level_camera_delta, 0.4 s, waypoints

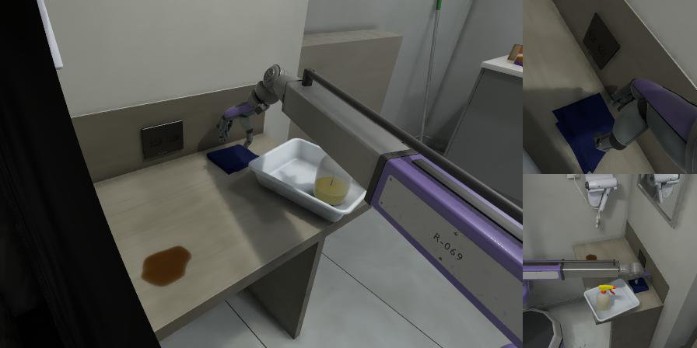R -38 471 904, 0 100 0, -94 0 34, 61, tips 15 9 122, 21 86 123, 4 86 123, -13 86 120, -27 87 105. Camera 534, 5 54 84, 100 -9 0

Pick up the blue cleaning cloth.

R500507499500501500499t500500500i500500500m500500500r500500500l500500500
